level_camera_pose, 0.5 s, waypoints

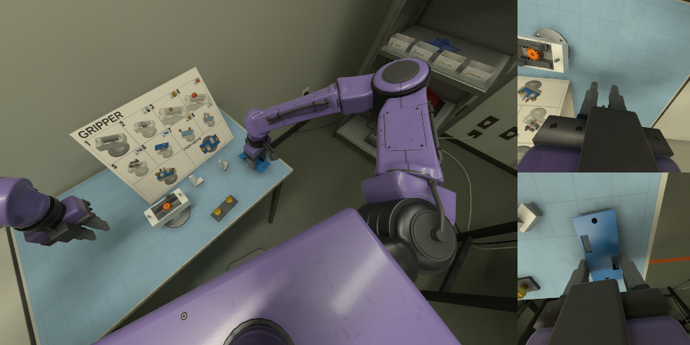R -4 600 400, 0 100 0, 66 0 75, 58. L -423 481 105, 0 100 0, -74 0 -68, 24. Camera 627, 0 87 50, 100 0 0
R499650350500600500566500575058 L394620276500600500426500432024

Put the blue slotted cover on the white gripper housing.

R485632340500600500535500594048
